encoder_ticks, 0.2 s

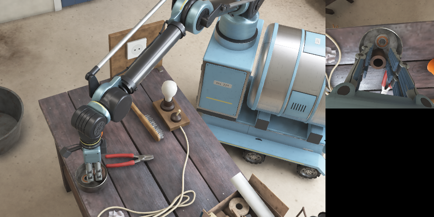R joints -72 69 100 -1 90 44, 564 951 64, 0 0 -100, 47 -88 0, 39. Camera 178 1655 1271, 16 -65 -75, -95 -30 6
1227,2828,3188,2038,3069,2549,39

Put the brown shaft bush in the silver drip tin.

1227,2830,3193,2039,3069,2549,29
